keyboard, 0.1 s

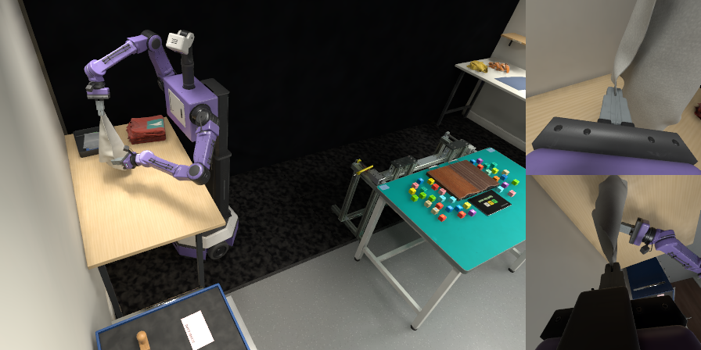R -734 978 1537, 5 94 -34, 98 1 17, 2. L -705 1252 1490, -93 32 19, 21 1 98, 2. Base. Camera 2219, 5 65 76, 100 -8 0

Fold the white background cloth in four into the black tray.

R> f1 s2 k1 x2 L> d6 r3 s9 e2 l1 x2
